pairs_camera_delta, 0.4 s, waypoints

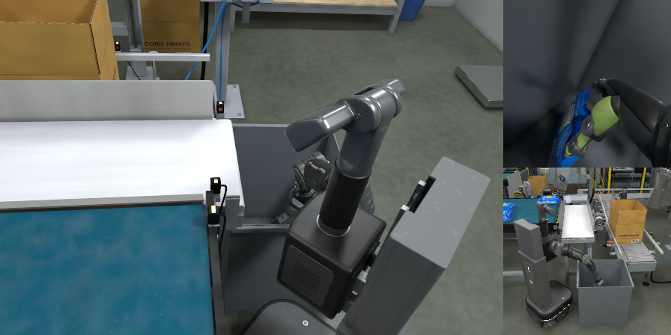R 113 286 1571, 11 86 51, -95 24 -20, 83, tips 16 -17 107, 25 116 100, 7 117 105, -11 117 100, -33 111 80. Camera 1570, 8 -72 -69

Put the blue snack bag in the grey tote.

position x=-1 y=-45 z=-77 rotation rx=-3.8 ry=+1.0 rz=-2.2 thumb thumb_x=+0 thumb_y=-2 thumb_z=-1 index index_x=+0 index_y=+0 index_z=+0 middle middle_x=+0 middle_y=+0 middle_z=+0 ring ring_x=+0 ring_y=+0 ring_z=+0 little little_x=+0 little_y=+0 little_z=+0
